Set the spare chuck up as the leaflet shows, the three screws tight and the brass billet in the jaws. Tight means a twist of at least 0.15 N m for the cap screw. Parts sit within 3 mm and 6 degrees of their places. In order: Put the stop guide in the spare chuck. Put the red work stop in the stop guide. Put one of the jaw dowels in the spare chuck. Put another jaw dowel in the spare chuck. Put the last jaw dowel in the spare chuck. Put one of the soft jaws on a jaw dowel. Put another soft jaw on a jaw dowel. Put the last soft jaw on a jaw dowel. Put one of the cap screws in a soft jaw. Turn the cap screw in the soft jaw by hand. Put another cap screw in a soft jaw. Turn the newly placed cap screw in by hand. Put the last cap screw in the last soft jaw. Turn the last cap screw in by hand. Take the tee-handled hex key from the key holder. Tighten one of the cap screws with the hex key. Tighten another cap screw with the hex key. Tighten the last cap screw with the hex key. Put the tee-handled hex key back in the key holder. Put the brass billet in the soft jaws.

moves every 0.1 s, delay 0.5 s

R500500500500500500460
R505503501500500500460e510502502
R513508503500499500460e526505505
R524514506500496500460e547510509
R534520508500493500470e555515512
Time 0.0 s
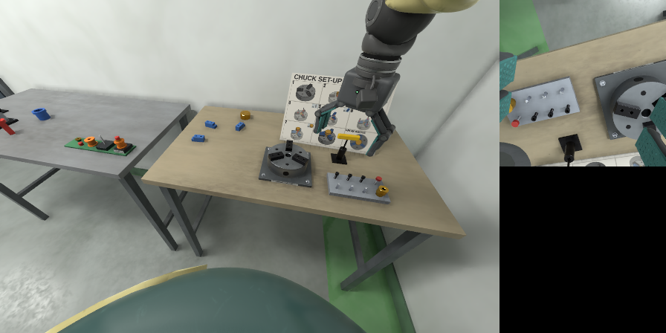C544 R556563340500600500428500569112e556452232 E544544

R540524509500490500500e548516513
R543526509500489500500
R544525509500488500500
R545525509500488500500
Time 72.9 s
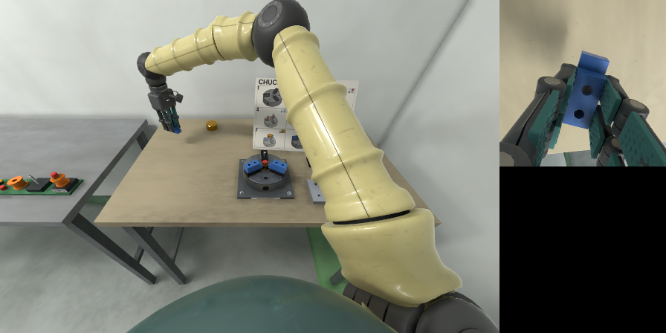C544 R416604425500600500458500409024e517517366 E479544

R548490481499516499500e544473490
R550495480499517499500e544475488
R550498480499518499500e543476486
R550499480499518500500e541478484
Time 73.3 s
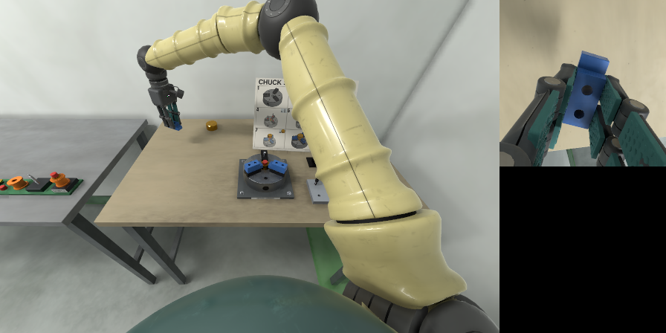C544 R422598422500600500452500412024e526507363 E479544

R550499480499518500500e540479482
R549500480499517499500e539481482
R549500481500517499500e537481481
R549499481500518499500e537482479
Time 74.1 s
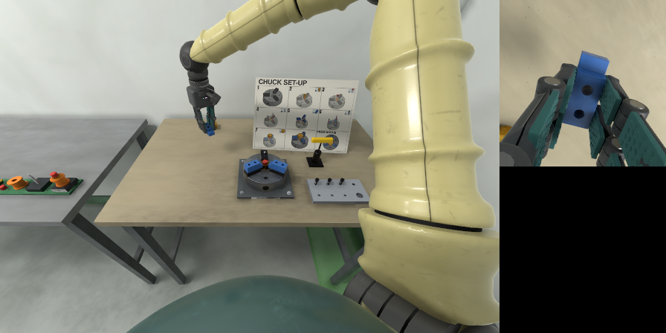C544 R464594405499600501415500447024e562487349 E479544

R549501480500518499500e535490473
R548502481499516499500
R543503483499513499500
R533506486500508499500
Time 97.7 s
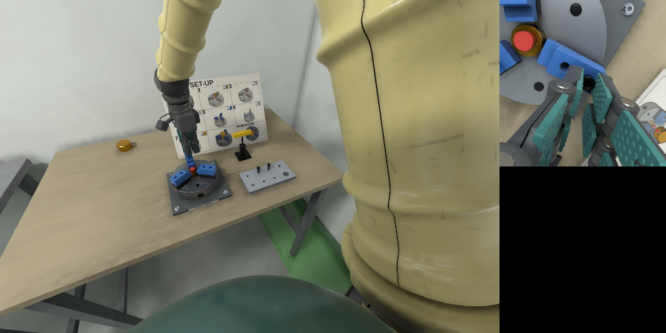C544 R449601379500600500454500589013e508466309 E479544

R496499504500453500500e530505532
R495500506500443500500e538508539
R494500505500440500500e537512540
R492500502500440500500e534515538
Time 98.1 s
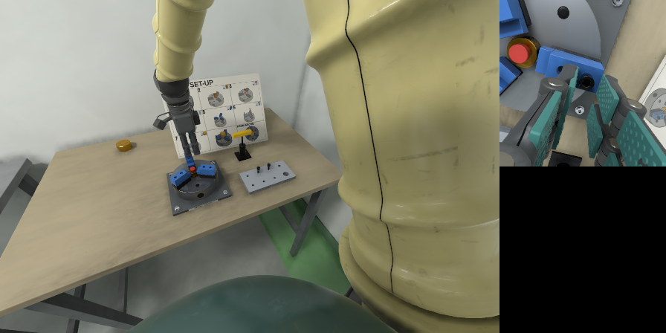C544 R449601379500600500458500591021e507466308 E479544

R492500500500441500500e532517536
R493500499500441500500e530520535
R493500497499441500500e528521534
R493501495499441500500e526522532
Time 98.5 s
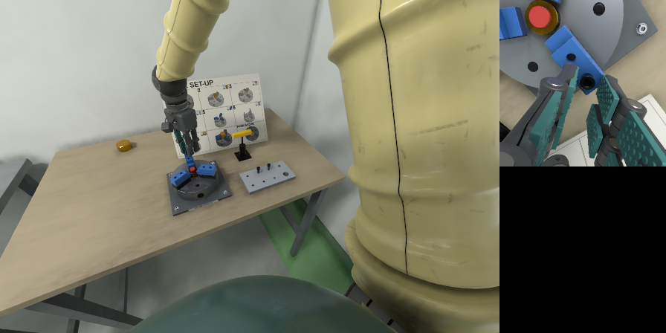C544 R446600381500600500406500533021e521469322 E479544

R494501494500441500500e524524530
R496500493500441500500e524525529
R498500492500441500500e523525527
R499500492500441500500e522525525
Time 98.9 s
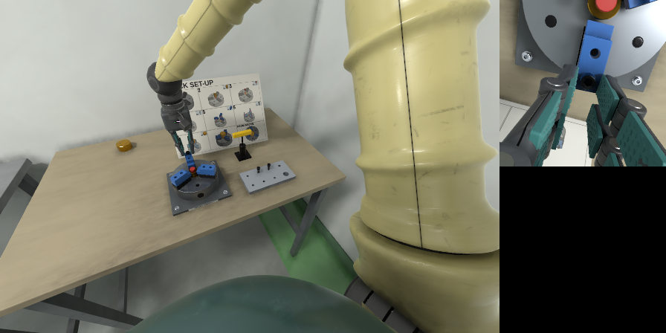C544 R443600381500600500416500446021e534477338 E479544

R501501492499441500500
R502500492499442500500
R504501493500443500500e519525520
R505500495500445500500e519526519
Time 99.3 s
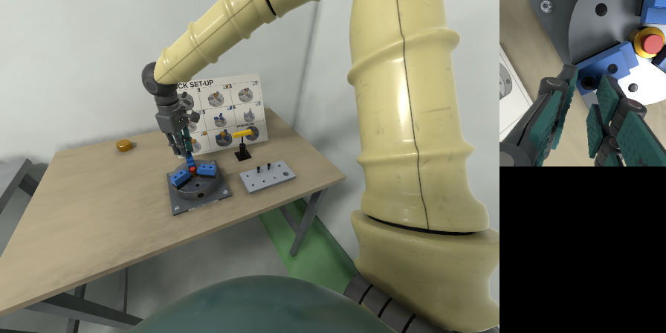C544 R441600378500600501489501401021e544488350 E479544

R506500497499446500500e518524516
R507500498499446500500e516524515
R507500498500446500500e516523514
R507501500500447500500e514522512
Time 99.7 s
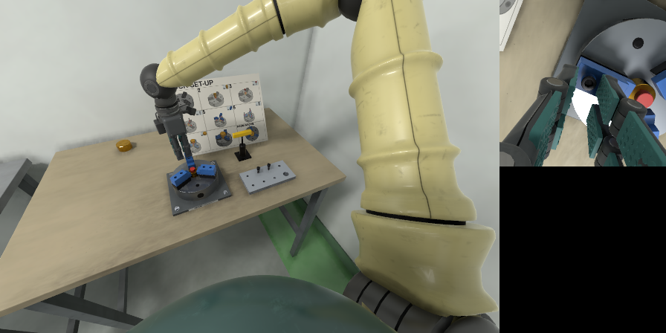C544 R442601375500600501570500428021e553499359 E479544

R506501501500448500500e512522511
R505500502500450500500e511521510
R505500503500455500500e508518509
R503500503500464500479e506514507
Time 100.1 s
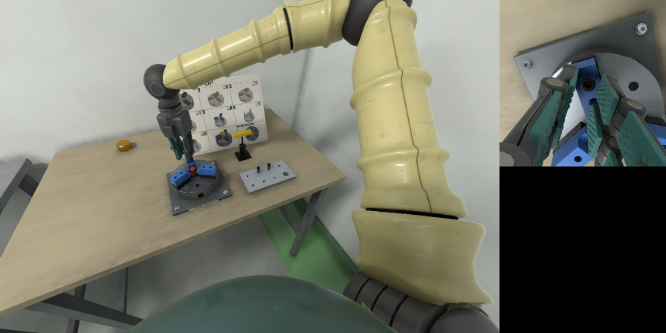C544 R445600374500600500600500502021e561509366 E479544

R501500501500481500500
R500500500500494499500
hold
R499500499500507500500
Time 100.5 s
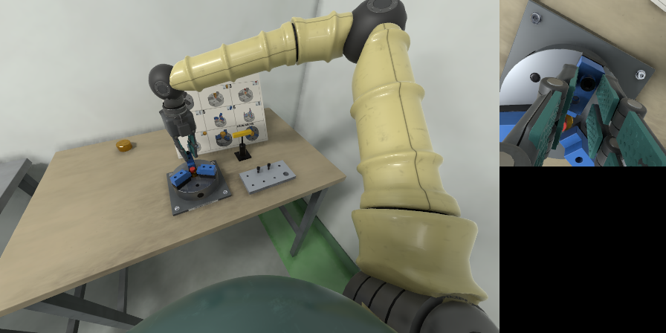C544 R448600375500600500572500569021e566518370 E479544

R497500497500527500500
R495500496500544500500e492485493
R494500497500550500500e491483491
R493500498500552500500e488480490
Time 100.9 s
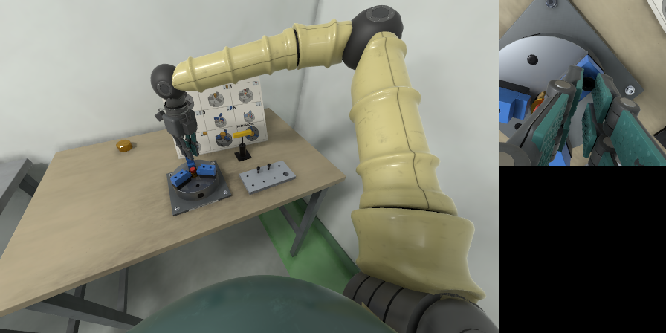C544 R448601375500600500558500581012e566520371 E479544

R493500499500552500500e487478489
R493501500501553500500e486477487
R492500501501555500500e485477486
R493500503500556500500e484477485
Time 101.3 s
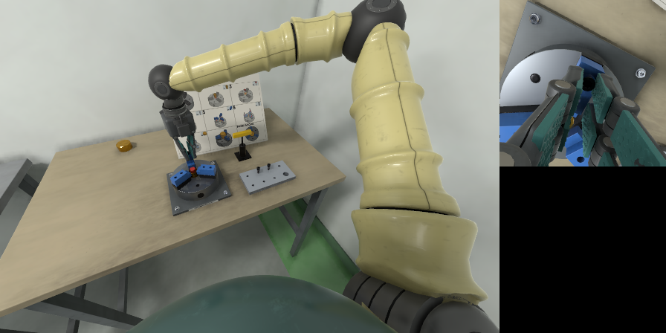C544 R447600374500600500593500538012e563513368 E479544

R493500504500556500500e483476483
R495500506501556500500e482476482
R496500507501557500500e482475480
R497500507501558500500e481474478
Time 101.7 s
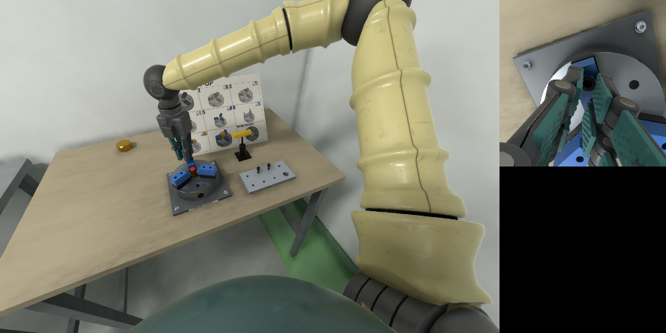C544 R444601374500600500591500460012e557504363 E479544

R499500508501559500500e479474476
R500500508501559500500e478473474
R502500508501559499500e476474472
R504500507501559499500e475475469
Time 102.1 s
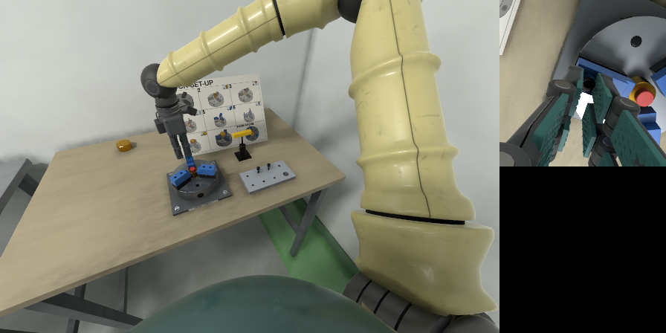C544 R442601376500600499529499404012e549494355 E479544

R505500506501559499500e474475467
R506500504502560499500e471476466
R507500502501560499500
R507500501501559499500
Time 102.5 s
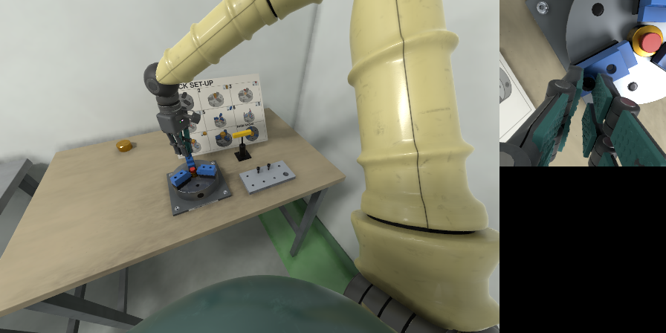C544 R442601380500600499444499417012e540483345 E479544

R507499499501559498500e464482461
R507500498500559498500
R506500496500557499500
R504499496501549499500
